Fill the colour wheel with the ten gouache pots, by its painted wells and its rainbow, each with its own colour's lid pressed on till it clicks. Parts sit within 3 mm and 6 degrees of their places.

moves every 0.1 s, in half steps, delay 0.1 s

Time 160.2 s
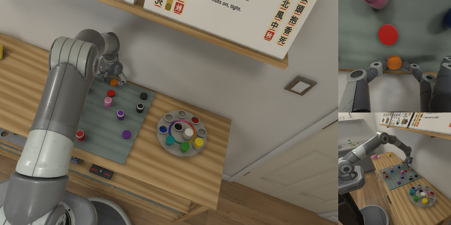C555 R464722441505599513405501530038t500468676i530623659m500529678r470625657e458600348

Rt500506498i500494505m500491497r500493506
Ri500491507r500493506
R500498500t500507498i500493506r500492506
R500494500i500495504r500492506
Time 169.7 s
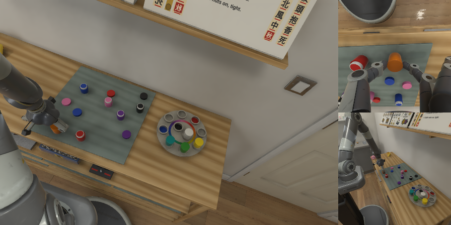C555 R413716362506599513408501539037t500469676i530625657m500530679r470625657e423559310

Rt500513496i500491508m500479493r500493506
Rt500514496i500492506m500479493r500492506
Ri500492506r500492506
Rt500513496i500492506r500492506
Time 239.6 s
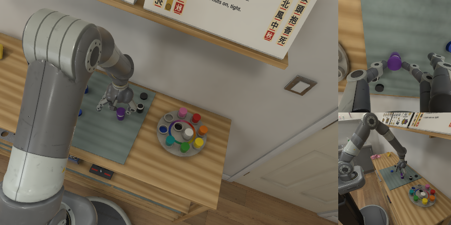C555 R480709387501600500403501525037t500469676i530594676m500529678r470595676e466566323

R500502500
hold
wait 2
R500502500
R502504502
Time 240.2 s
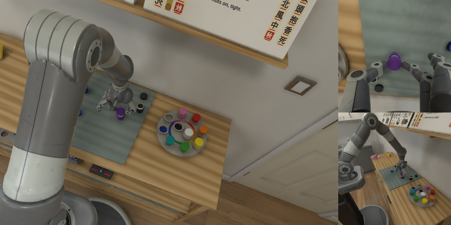C555 R480710387501600500403501525037t500469676i530594676m500529678r470595676e466567323

R502508502
R500508500
R498506498
R498506500
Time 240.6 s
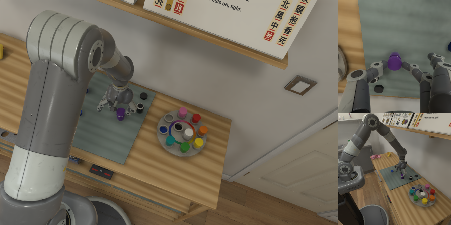C555 R480712388501600500403501525037t500469676i530594676m500529678r470595676e466568324

R500508500
R500508500
R500506500
R500506500
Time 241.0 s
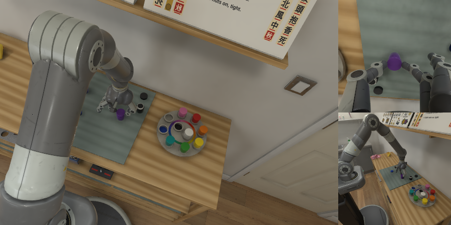C555 R480713387501600500403501525037t500469676i530594676m500529678r470595676e466568325

hold
R500504500
R500506500
hold
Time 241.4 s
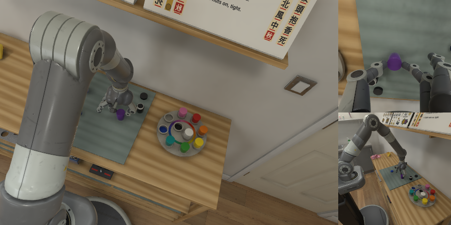C555 R480714387501600500403501525037t500469676i530594676m500529678r470595676e466569325

hold
R500504500
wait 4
Rt500512497i500505498m500484496r500505498
R500504500t500520493i500506497m500472490r500506497
R500506500t500524491i500503499m500466486r500503499
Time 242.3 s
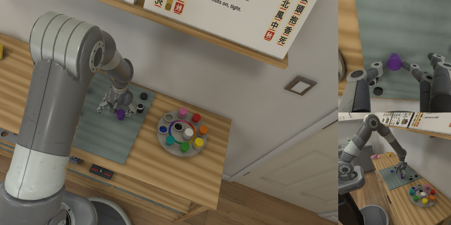C555 R480714387501600500403501525037t500469676i530595676m500529678r470595676e466569326

R500508500t500524491i500499500m500466486r500499501
R500510500i500497502m500465486r500497502
R500512500i500497501r500496501
R500514500i500498501r500498500
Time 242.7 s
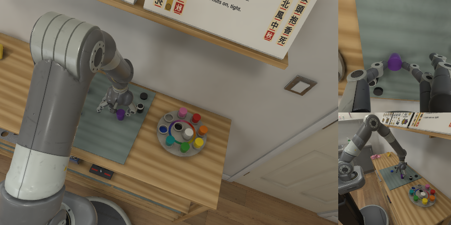C555 R480715388501600500403501525035t500470675i530597675m500528677r470598675e467569326

R498516500i500498501r500498500
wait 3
R498510500
R498508500
R498506500
R498504500
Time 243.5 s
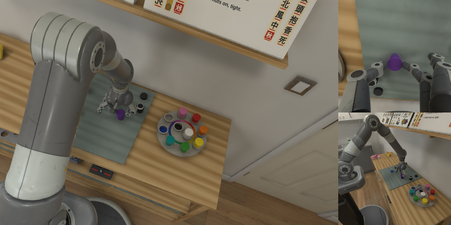C555 R480715388501600500403501525035t500470675i530595676m500528677r470594676e467569326

R498504500
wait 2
Rt500512497m500481494
Rt500499500m500499500
Rt500499500m500501500
Rt500498500m500502500
Rt500497500m500503500
Ri500502499m500503500r500502499
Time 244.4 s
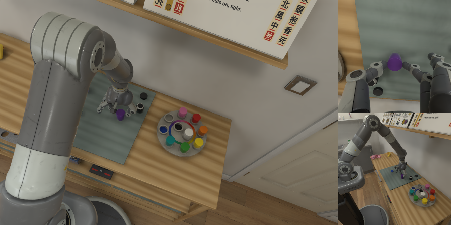C555 R480715388501600500403501525040t500468675i530595676m500530678r470594676e467569326

hold
Ri500507497r500507497
Rt500498500i500516491m500501500r500517491
R500502500i500518489m500501500r500520488
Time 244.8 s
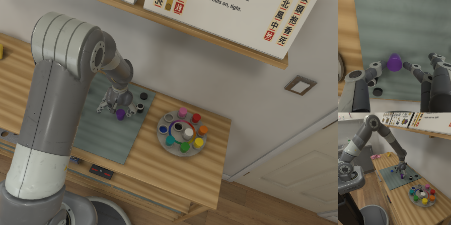C555 R480715387501600500403501525045t500466675i530597675m500533678r470597675e467569326

Ri500519487r500519487
R500504500i500514489r500512491
Ri500510492r500508494
Rr500505496
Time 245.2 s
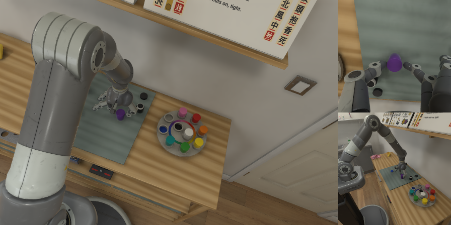C555 R480716387501600500403501525047t500464675i530619662m500534678r470619661e467570326

Rr500504497
Ri500501499
hold
Rt500504500m500496500
hold
Rm500496500
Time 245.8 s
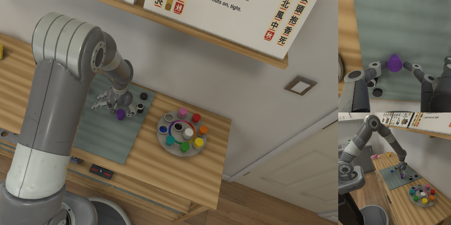C555 R480716387501600500403501525046t500464675i530624657m500533678r470625657e467570326

Rt500504500m500496500
Rt500499500m500496500
Rt500503500i500499501m500494499r500498502
Rt500508498i500494505m500486496r500494505
Rt500513496i500493506m500481493r500493506
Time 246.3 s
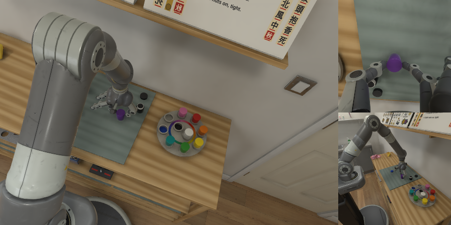C555 R480716387501600500403501525039t500467675i530624657m500529678r470624657e467570326

Ri500492506r500493506
Rt500514496i500492506m500481494r500492506
Ri500492506r500492506
Ri500492505r500492506
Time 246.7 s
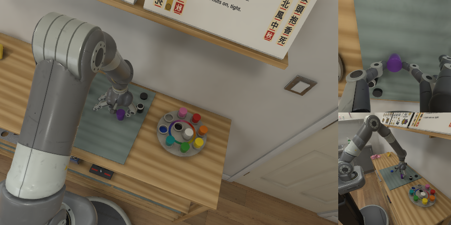C555 R480716387501600500403501525036t500469675i530614665m500527677r470615665e467570326

Ri500492505r500492505
Ri500492505
R500498500t500513497i500492505r500497502
R500496500i500492504r500495503
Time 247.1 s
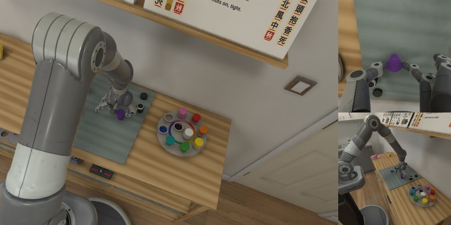C555 R480716387501600500403501525036t500469675i530605671m500528677r470606671e467570326

R500492500i500493504
R500488498i500494503r500498501
R500486498r500499500
R500484500
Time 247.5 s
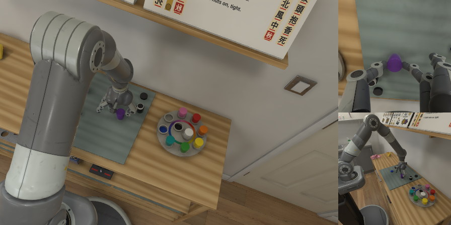C555 R480714387501600500403501525036t500469675i530597676m500528677r470602673e467569325

R500480500r500498501
R500476500i500499500r500496502
R500476500
R500478500
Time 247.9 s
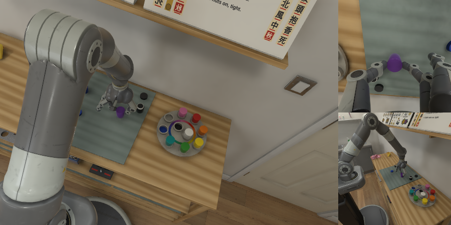C555 R480709387501600500403501525036t500469675i530595676m500528677r470600674e466566323

R500480502
R502482502r500498501
R502484500
R500488498
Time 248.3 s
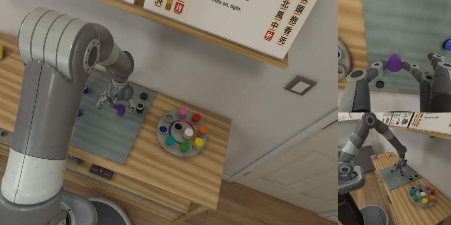C555 R480705388501600500403501525036t500469675i530594676m500528677r470598675e466564321

R500492500
R500496500
hold
hold
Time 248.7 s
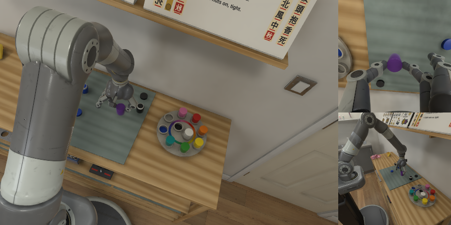C555 R480704388501600500403501525036t500469675i530594676m500528677r470597676e466564320

hold
R504496500
R510492501
R520486500
R530484502500502500500
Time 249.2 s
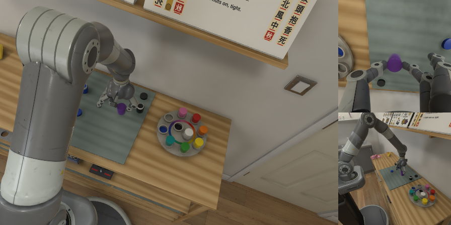C555 R481703388501600500403501525036t500469675i530594676m500528677r470597676e466563320

R544488503500504500500
R556492503500504500500
R568496504500504500500
R574498505500506500500
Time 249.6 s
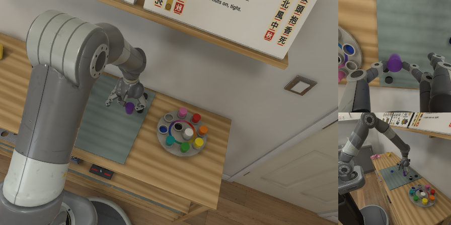C555 R492700388501600500404501527036t500469675i530594676m500528677r470597676e470564319

R578500505500506500500
R580500504500506500500
R580500504500506500500e529520508
R580500504500506500500
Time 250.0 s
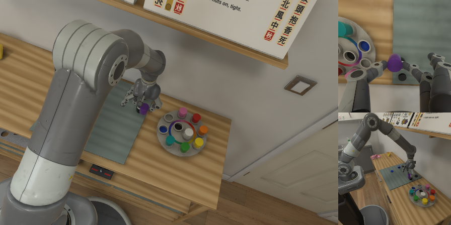C555 R510700389500600500405500532036t500469675i530594676m500528677r470597676e478567320

R580500506500506500500
R582498506502506498500
R582498506502506498500
R578500505500506500500
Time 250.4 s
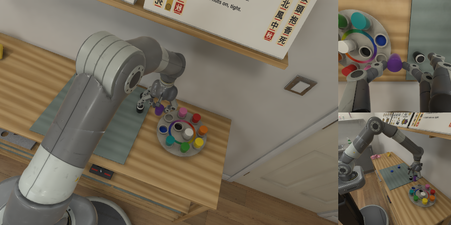C555 R528700391500600500407500536036t500469675i530594676m500528677r470597676e485573321

R564512504
R546526502500502498500
R524532501
R508532501
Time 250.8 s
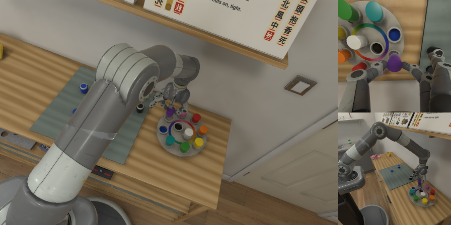C555 R540704392500600500408501538035t500469675i530594676m500528677r470597676e493580323

R500526500
R500516500
hold
hold
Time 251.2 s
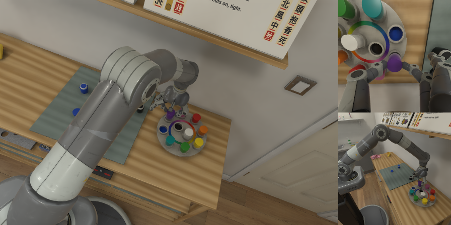C555 R541709392501600500408501538035t500469675i530594676m500528677r470597676e494583325

hold
hold
R498502498
hold
R498502498
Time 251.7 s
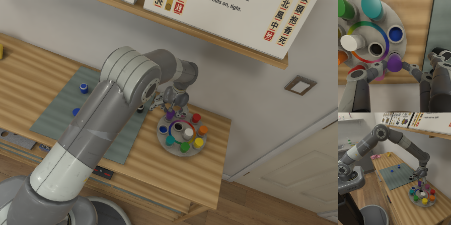C555 R540709391501600500408501538035t500469675i530594676m500528677r470597676e494583325

R498502500
R500504500
R500506500
R500508500
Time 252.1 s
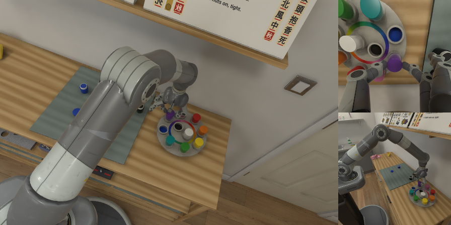C555 R540710391501600500408501538035t500469675i530594676m500528677r470597676e494583325

R500508500
R500508500
R500508498
R500508498
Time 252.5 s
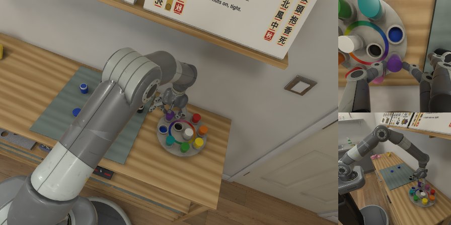C555 R540712391501600500408501538035t500469675i530594676m500528677r470597676e495584326

R500508500
R500506502
R500504500
hold
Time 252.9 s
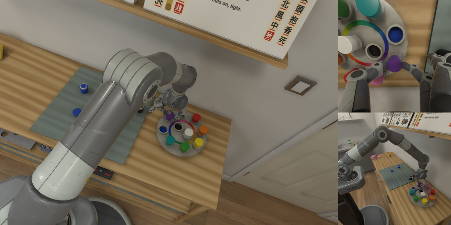C555 R540714391501600500408501538035t500469675i530594676m500528677r470597676e495585326

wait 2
Rt500507498m500490497
Rt500499500m500499500
Rt500498500m500501500
Rt500497500m500502500
Rt500496500m500503500
Rt500494500i500509496m500506500r500508496
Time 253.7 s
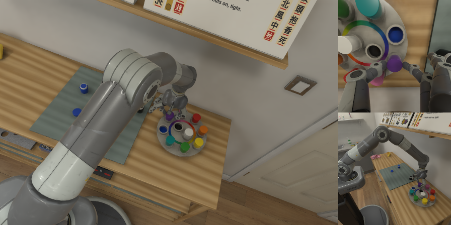C555 R540714391501600500408501538040t500467675i530594676m500530678r470597676e495585326

Ri500517491r500516490
Ri500517491m500504500r500516490
Ri500516489r500515489
Ri500514489r500513490
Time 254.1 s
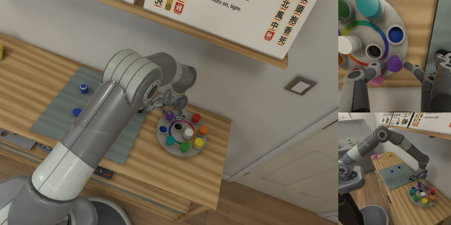C555 R540714391501600500408501538050t500462675i530609669m500536678r470609668e495585326

Ri500511491r500511492
Ri500508494
Rr500503497
Rr500501499
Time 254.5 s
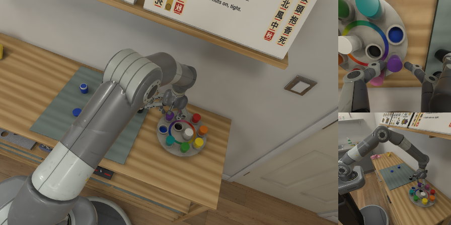C555 R540714391501600500408501538052t500461675i530624657m500536678r470624658e495585326

hold
R500498500
R500490500
R500480500
R500468500
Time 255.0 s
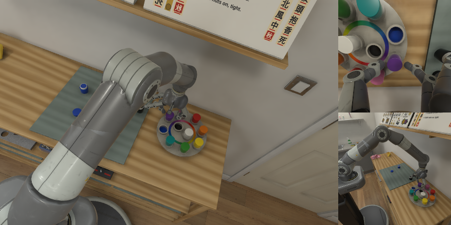C555 R540712391501600500408501538052t500461675i530625657m500536678r470625657e495584326

R493458505
R482454516500498500500
R464466532502496498500
R446486550504496498500
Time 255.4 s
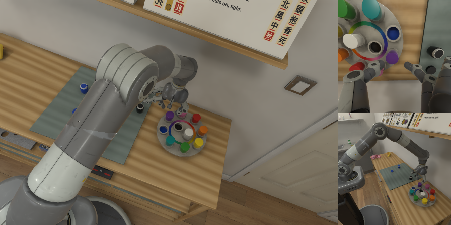C555 R538703394501600501407501537052t500461675i530625657m500536678r470625657e493580324

R432500562504496498500
R429500568506496499500e460508529
R425500567506496499500
R425500567506494499500
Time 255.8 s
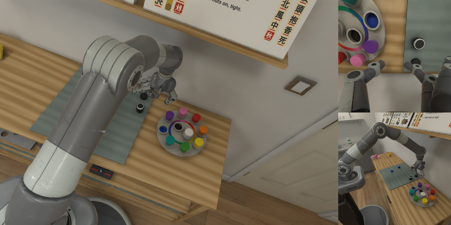C555 R523703408502600505406501535052t500461675i530625657m500536678r470625657e485580329

R430504566506494499500
R436512563506496497500
R450528548504496498500
R473546525
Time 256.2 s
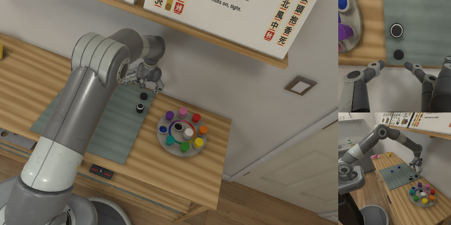C555 R508705422504600509405501531052t500461675i530625657m500536678r470625657e478584335

R493556507502498500500
R500548500
R500534500
R500524500502500500500
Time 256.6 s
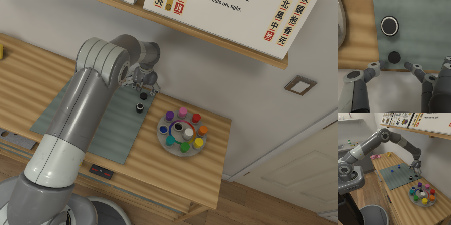C555 R506715424503600509405501530052t500461675i530625657m500536678r470625657e477591339

R502512498
R502504498
hold
hold
R500504498
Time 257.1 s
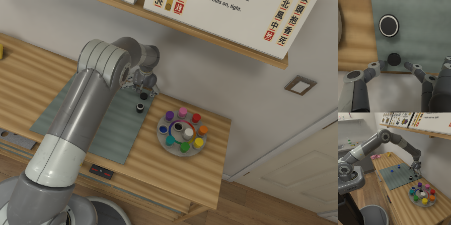C555 R506718424503599510405500530052t500461675i530625657m500536678r470625657e478592340

R500508498
R502512498
R502514498
R500514498
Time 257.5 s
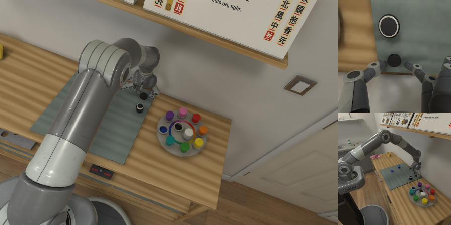C555 R506720424503599510405500530052t500461675i530625657m500536678r470625657e478593340

R500512500
R500510500
R500506500
R500504500
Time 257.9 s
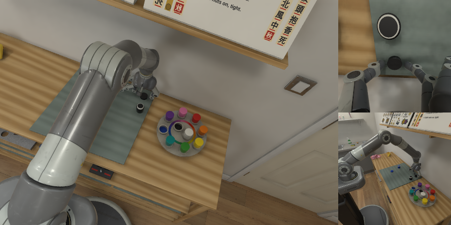C555 R506722423503599510405500530052t500461675i530625657m500536678r470625657e479595341

hold
hold
Rt500504500m500496500
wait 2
Rt500504500m500496500
